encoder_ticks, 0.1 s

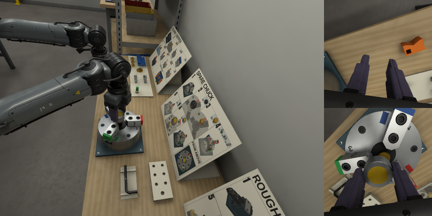R joints 4 -2 -41 94 6 -99 62, 366 14 169, 0 -1 -100, 46 89 -1, 46. L joints -27 -4 8 118 -3 -91 -31, 276 279 143, 0 0 -100, 43 90 1, 30. Torso joints 699. Base. Camera 404 -433 663, 20 68 -70, 98 -13 15
2094,2026,1585,3118,2121,923,2750,46,1746,2006,2134,3391,2017,1013,1692,30,699,0,0,2048

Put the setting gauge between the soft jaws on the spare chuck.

2105,2012,1576,3092,2123,934,2757,36,1747,2005,2134,3390,2017,1013,1691,30,699,0,0,2048
